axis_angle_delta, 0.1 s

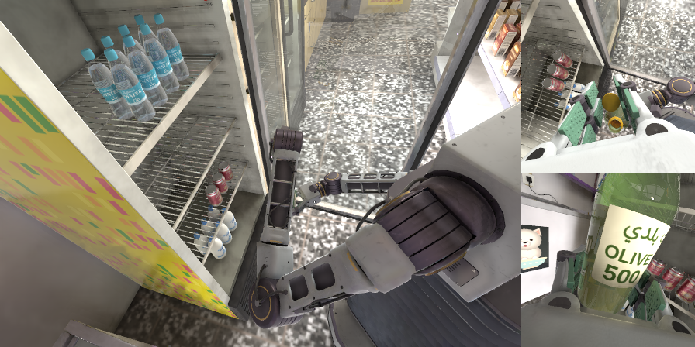R 493 274 838, 13 99 -8, 99 -13 0, 70. L 541 241 1052, 51 -15 -85, -26 -96 1, 29. Camera -35 524 1731, 62 -21 -75, -46 -88 -14

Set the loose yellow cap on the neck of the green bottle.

right position: 0.0 0.0 0.0; gripper: 5.8
left position: 0.0 0.0 -0.1; rotation: 0.19 -0.11 0.98 0.2; gripper: 2.0
